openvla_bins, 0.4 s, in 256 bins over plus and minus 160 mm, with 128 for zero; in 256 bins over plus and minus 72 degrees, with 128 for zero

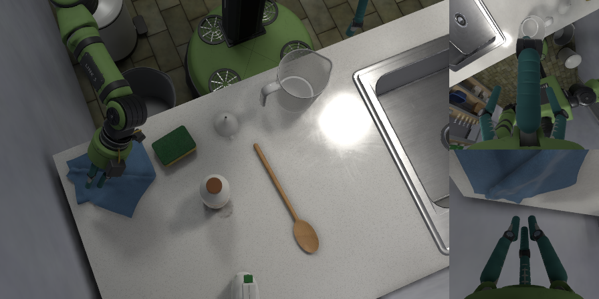R -297 71 1066, -46 63 63, 89 39 25, 18. L 219 -253 805, 0 21 98, -92 38 -9, 102. Camera 2055, 0 -21 -98

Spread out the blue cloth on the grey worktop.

148 148 134 128 117 73 46 128 128 128 128 128 128 255
